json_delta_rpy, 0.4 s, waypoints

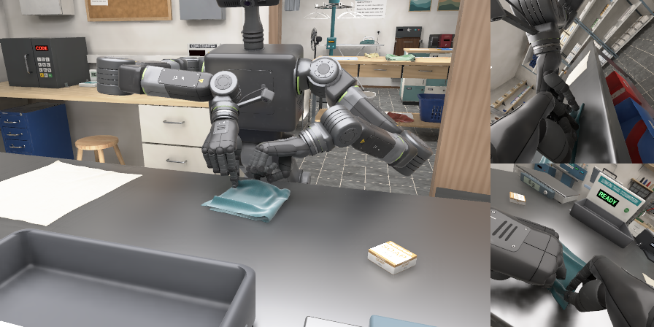R 500 84 20, 6 18 -98, 100 7 7, 0, tips 15 40 125, 16 53 126, 6 45 63, -10 43 56, -22 42 51. L 493 134 11, 33 -35 -87, -18 89 -43, 0, tips 21 -44 80, 17 -51 125, 6 -44 75, -10 -40 66, -23 -39 60. Camera 1257 343 340, -90 -28 -33, -29 96 -1

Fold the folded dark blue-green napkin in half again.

{"right": {"position": {"x": -1.9, "y": -0.6, "z": 0.0}, "rotation": {"roll": 0.0, "pitch": 0.1, "yaw": 0.2}, "grip": 0.04, "thumb": {"thumb_x": 0.0, "thumb_y": -7.8, "thumb_z": -1.0}, "index": {"index_x": -1.0, "index_y": 9.7, "index_z": -0.1}, "middle": {"middle_x": 0.0, "middle_y": 0.5, "middle_z": 8.8}, "ring": {"ring_x": -0.2, "ring_y": -2.4, "ring_z": 9.5}, "little": {"little_x": 0.2, "little_y": -2.6, "little_z": 5.5}}, "left": {"position": {"x": -0.7, "y": -0.7, "z": -1.1}, "rotation": {"roll": 0.1, "pitch": 0.1, "yaw": 0.0}, "thumb": {"thumb_x": 0.6, "thumb_y": 0.4, "thumb_z": -0.3}, "index": {"index_x": -0.9, "index_y": -5.1, "index_z": 0.8}, "middle": {"middle_x": 0.7, "middle_y": -0.1, "middle_z": 0.1}, "ring": {"ring_x": -0.1, "ring_y": 0.1, "ring_z": 0.1}, "little": {"little_x": 0.4, "little_y": -0.5, "little_z": 0.0}}}
